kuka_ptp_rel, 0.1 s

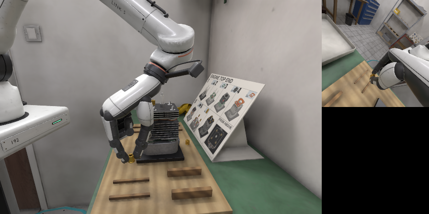R joints -3 35 93 -50 102 124, 543 -65 920, 0 0 -100, -83 -56 0, 0, tips 22 50 176, 24 80 179, 9 64 89, -14 60 80, -31 59 72. Torso joints 549. Base. Camera 686 -410 1144, -18 94 -28, 98 18 -1

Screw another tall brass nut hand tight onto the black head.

PTP_REL {A1 -2.65, A2 -1.12, A3 -0.35, A4 -1.84, A5 0.37, A6 -2.94}
GRIP(0.0)
SET_ring({ring_x -0.5, ring_y 1.1, ring_z -1.1})
